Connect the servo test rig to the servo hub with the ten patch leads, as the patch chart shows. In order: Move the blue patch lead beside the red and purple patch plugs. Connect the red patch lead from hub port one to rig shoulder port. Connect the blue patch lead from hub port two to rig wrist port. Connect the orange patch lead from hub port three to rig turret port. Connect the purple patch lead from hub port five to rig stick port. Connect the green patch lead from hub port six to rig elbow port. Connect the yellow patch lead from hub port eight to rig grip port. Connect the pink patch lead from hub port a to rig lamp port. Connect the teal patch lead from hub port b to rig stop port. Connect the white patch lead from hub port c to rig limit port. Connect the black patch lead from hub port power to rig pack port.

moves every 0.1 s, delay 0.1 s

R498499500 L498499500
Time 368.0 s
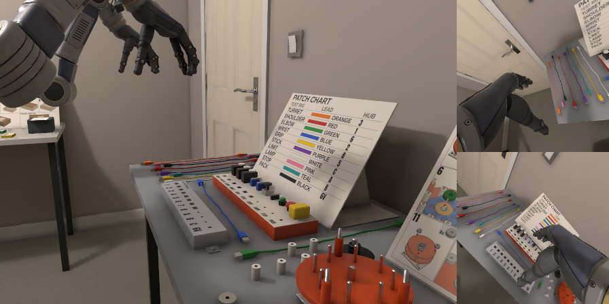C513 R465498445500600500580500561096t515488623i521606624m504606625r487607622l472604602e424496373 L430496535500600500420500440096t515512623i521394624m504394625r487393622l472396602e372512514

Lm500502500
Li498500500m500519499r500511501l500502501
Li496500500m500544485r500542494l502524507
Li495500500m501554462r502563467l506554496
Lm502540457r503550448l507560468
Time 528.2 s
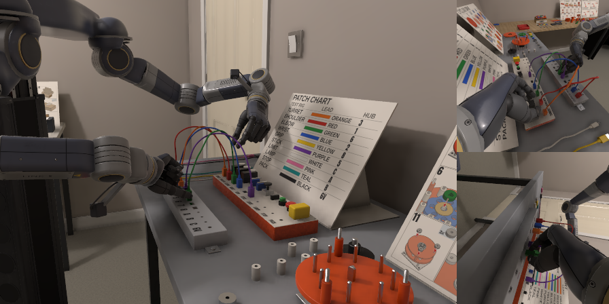C513 R476567437574558533464493593000t512538623i516559626m507545562r490543556l478541551e387528354 L507547487447582480465500594011t515472624i515434625m507457574r490460566l478461559e465522564

R499501501t500499500i500499500
R497499502t500499500i500501500
R495498502t500498500i500503500
R493497501t501498500i500504500
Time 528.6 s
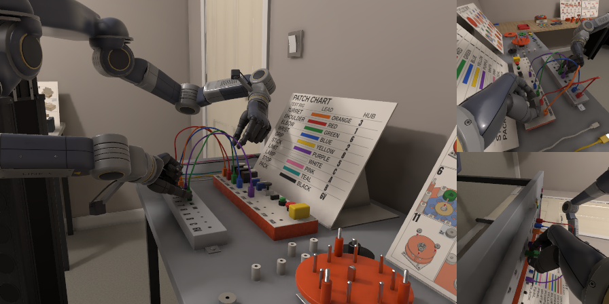C513 R476566437574559532465494593003t511534623i516560626m507545562r490543556l478541551e387527353 L507547487446582480465500594011t515472624i515434625m507457574r490460566l478461559e465522564

R492497501
Ri500505500
hold
Ri499504501
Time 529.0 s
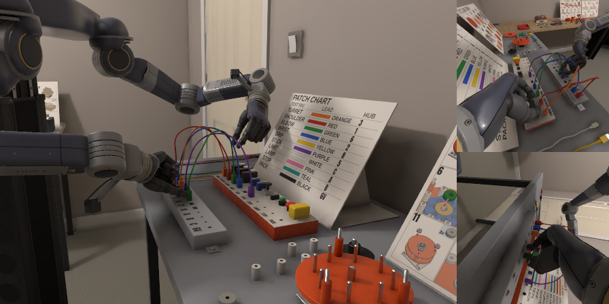C513 R473566438574559532465494593006t512533623i516562625m507545562r490543556l478541551e385527353 L507547487447582480465500594011t515472624i515434625m507457574r490460566l478461559e465522564

Ri499504501
hold
Le502488506
Ri499504501 Le504476511
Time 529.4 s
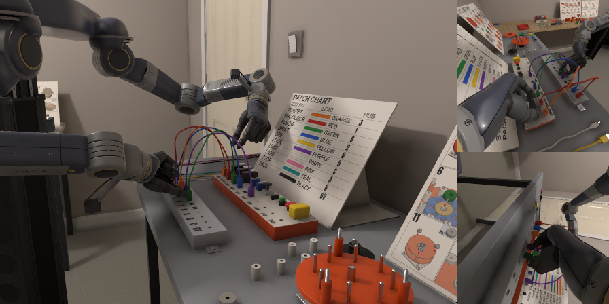C513 R473566437574559532465494593006t512533623i516563625m507545562r490543556l478541551e385526353 L507547487446582480465500594011t515472624i515434625m507457574r490460566l478461559e465522564

R499499501 Le505472511
Le504472510
Ri499504501 Le504472508
Le505472505
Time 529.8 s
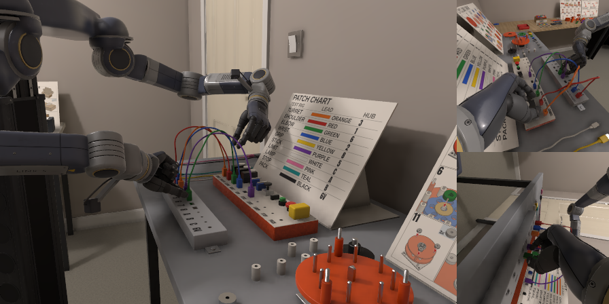C513 R473566437574559532465494593006t512533623i515563626m507545562r490543556l478541551e385526353 L507547487446582480465500594011t515472624i515434625m507457574r490460566l478461559e467511569

hold
Le502493500
Ri500505501
Ri500505500
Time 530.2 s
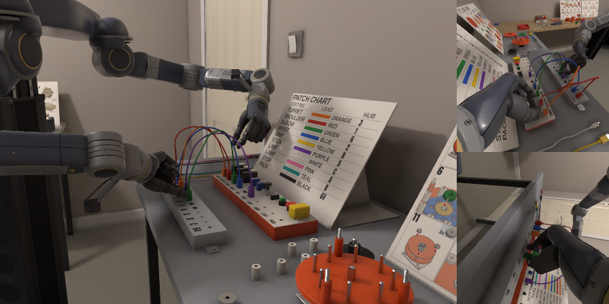C513 R473565437574559532465494593006t512533623i515564626m507545562r490543556l478541551e385526353 L507547487446582480465500594011t515472624i515434625m507457574r490460566l478461559e468503571

hold
hold
R498498501499500501500e506494496 L499499503501500499500
R497494500499500503500i499504501e508488492 L498499506501500496500
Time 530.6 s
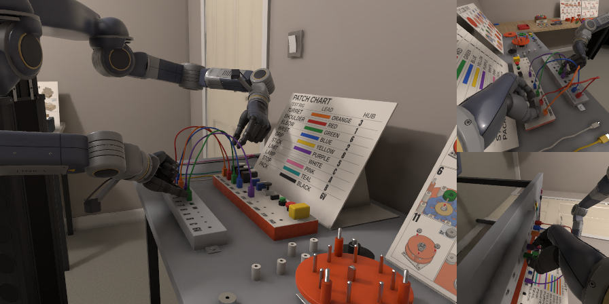C513 R473565437574559532465494593007t512533623i516564625m507545562r490543556l478541551e385526353 L507547487447582480465500594011t515472624i515434625m507457574r490460566l478461559e468503571

R494489499497500506500 L497499512502500493500
R491484500495500508500t501499500i500497500m500499505r500499502l501498502 L497498517504500490500
R488480502493500511500t502498501i500496500m500499506r500498506l500498505 L496498521505500486500
R487478506492500514500t502496501i500498499r500499505l500498505 L496498523506500484500e480488519
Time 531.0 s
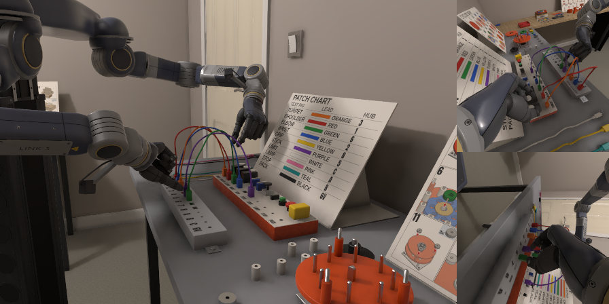C513 R470560437567569528465496594008t513532623i515567626m507544565r490542557l479540552e391517348 L507547493457589484465500594011t515472624i515434625m507457574r490460566l478461559e464501575

R486479515491500515500m500498504r500499503l500500503 L496499525506500484500e478486519
R486481524491500516500m500498504r500498504l501500502 L495499525506500484500e476489518
R487484533493500517500m500499504 L495499525506500484500
R487487539494500518500l500500502e571470522 L496499525506500484500
